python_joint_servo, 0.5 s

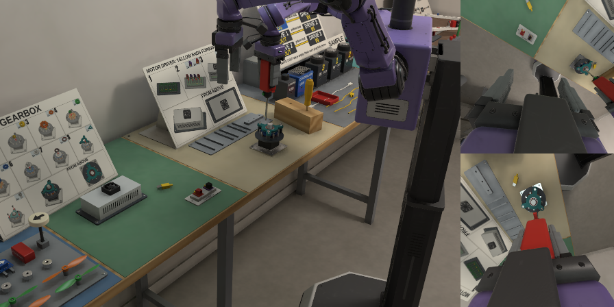R joints 103 24 87 103 -42 -110 -125, 435 -17 266, 0 -1 -100, -85 52 0, 46. L joints 164 26 19 101 -5 -87 48, 481 252 373, 0 0 -100, 0 -100 0, 94. Torso joints 843. Base. Camera 31 1603 895, 27 -83 -48, -95 -32 2
right.servo_j([1.804, 0.424, 1.517, 1.799, -0.737, -1.912, -2.183])
right.gripper.move(0.046)
left.servo_j([2.854, 0.446, 0.331, 1.755, -0.087, -1.519, 0.837])
left.gripper.move(0.094)
torso.move(0.843)
base.move(0.000, 0.000, 0.000)

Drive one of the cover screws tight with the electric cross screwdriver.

right.servo_j([1.786, 0.400, 1.501, 1.843, -0.784, -1.859, -2.145])
right.gripper.move(0.036)
left.servo_j([2.856, 0.448, 0.330, 1.757, -0.088, -1.518, 0.836])
